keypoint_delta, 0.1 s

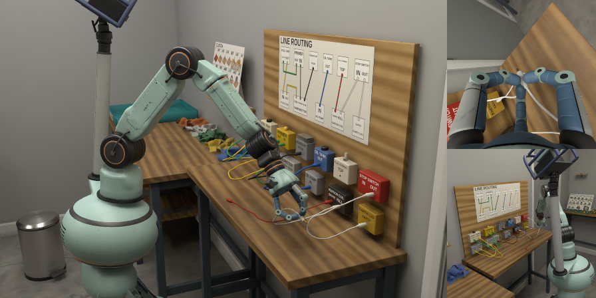R 213 603 1263, 43 73 -53, -40 68 62, 8, tips 0 -10 131, 12 5 132, -11 5 132. Base. Camera 714, -1 29 96, 100 2 0

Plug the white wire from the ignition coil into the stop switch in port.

R505483499525505534527495521t500501499i485497489m514498490
